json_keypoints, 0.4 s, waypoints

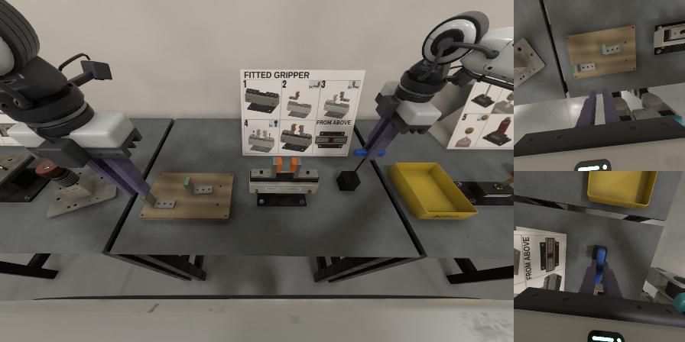R 479 -313 1015, 0 0 -100, -100 1 0, 15. L 334 247 1058, 0 0 -100, -1 -100 0, 16. Base. Head 0 52. Camera 145 0 1359, 62 0 -79, 0 -100 0
{"right": {"points": [478.6, -313.3, 1135.2, 496.1, -313.1, 1015.2, 461.3, -312.9, 1015.1]}, "left": {"points": [333.8, 246.5, 1178.0, 333.5, 228.6, 1058.0, 333.8, 264.6, 1058.0]}, "base": [0.0, 0.0, 0.000], "head": [-0.001, 0.908]}

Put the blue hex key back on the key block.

{"right": {"points": [477.0, -311.5, 1128.4, 489.7, -311.3, 1008.4, 464.5, -311.1, 1008.3]}, "left": {"points": [333.6, 246.5, 1178.3, 333.3, 228.6, 1058.3, 333.6, 264.6, 1058.3]}, "head": [-0.002, 0.906]}
